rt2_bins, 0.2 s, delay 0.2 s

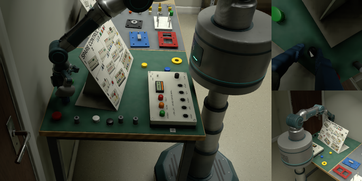R 742 65 16, 0 0 -100, -41 91 0, 38. Base. Camera 568 1084 911, -10 -76 -64, -99 10 4

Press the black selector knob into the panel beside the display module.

0 128 128 128 128 128 128 249 128 128 128
